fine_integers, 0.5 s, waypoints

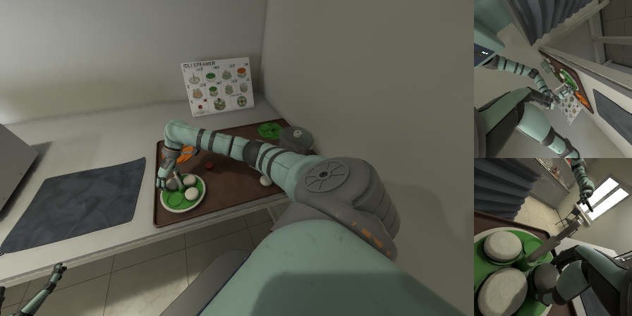R 473 -115 1037, 0 0 -100, -23 97 0, 44, tips 13 11 105, 18 68 106, 4 67 105. L 369 224 1141, 90 -38 -21, 39 92 0, 81, tips 13 10 103, 18 -89 104, 3 -90 105. Base. Head -44 47. Camera 53 -54 1550, 49 -47 -73, -69 -72 1
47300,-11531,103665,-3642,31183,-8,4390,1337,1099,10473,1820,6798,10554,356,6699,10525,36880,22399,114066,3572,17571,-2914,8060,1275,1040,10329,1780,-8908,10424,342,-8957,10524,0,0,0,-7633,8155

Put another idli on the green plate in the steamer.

47341,-11498,103564,-3641,31174,-30,5582,1324,319,10478,1816,7441,10542,348,7425,10527,36889,22437,114055,3571,17566,-2914,8060,1268,1029,10332,1784,-8901,10427,340,-8950,10525,2,0,2,-7629,8155
